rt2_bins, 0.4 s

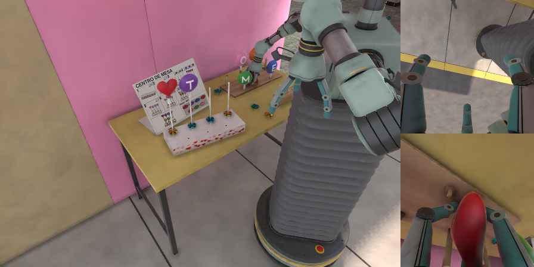R 390 -613 38, 18 5 -98, 60 78 15, 29, tips 0 -27 147, 11 7 146, -23 14 146. L 243 338 545, 0 0 -100, 0 -100 0, 142, tips 0 82 147, 71 -41 147, -71 -41 147. Base. Camera 370 995 988, 18 -73 -66, -98 -20 -4

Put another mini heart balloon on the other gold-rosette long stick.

0 119 127 158 128 128 128 230 128 128 128 128 128 128 128 127 128 128 128 128 128 128 128 0 128 128 128 128 128 128 128 128 128 128 128 128
